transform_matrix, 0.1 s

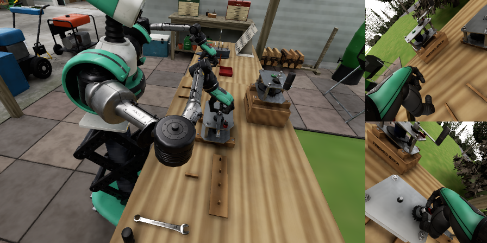R 457 -72 999, 0 0 -100, 100 -8 0, 6, tips 17 31 107, 18 61 108, 6 44 67, -10 42 60, -22 41 54. L 445 375 1023, 0 0 -100, -94 34 0, 21, tips 17 -22 107, 17 -72 108, 6 -44 74, -10 -40 66, -22 -39 59. Base. Camera 284 -702 1447, 2 78 -62, 100 1 5
right matrix: 0.083 0.997 0.004 0.457 0.997 -0.083 0.000 -0.072 0.001 0.003 -1.000 0.999; gripper: 0.006; thumb: 0.017 0.031 0.107; index: 0.018 0.061 0.108; middle: 0.006 0.044 0.067; ring: -0.010 0.042 0.060; little: -0.022 0.041 0.054
left matrix: -0.344 -0.939 0.003 0.445 -0.939 0.344 0.000 0.375 -0.001 -0.003 -1.000 1.023; gripper: 0.021; thumb: 0.017 -0.022 0.107; index: 0.017 -0.072 0.108; middle: 0.006 -0.044 0.074; ring: -0.010 -0.040 0.066; little: -0.022 -0.039 0.059
base: 0.000 0.000 0.000

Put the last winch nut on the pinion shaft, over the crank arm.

right matrix: 0.083 0.997 0.003 0.458 0.997 -0.083 0.000 -0.072 0.001 0.003 -1.000 0.996; gripper: 0.002; thumb: 0.017 0.033 0.105; index: 0.019 0.058 0.106
left index: 0.016 -0.072 0.108; little: -0.021 -0.039 0.059
base: 0.000 0.000 0.001
